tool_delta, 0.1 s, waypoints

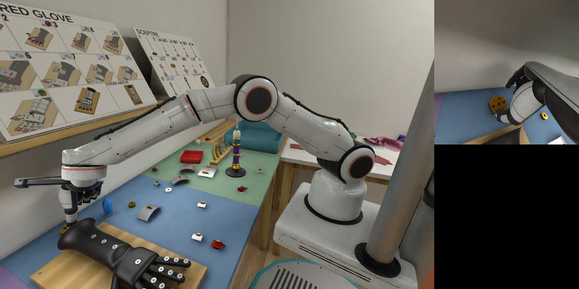R -456 441 514, -28 96 -3, -50 -12 86, 48, tips 21 19 176, 22 114 178, 9 62 105, -14 58 94, -30 55 84. Base. Camera 1281, 0 37 93, 100 0 0

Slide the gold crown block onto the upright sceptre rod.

R502493521519504478501t500500500i500500500m501500499r500500499l500500499 B500500500
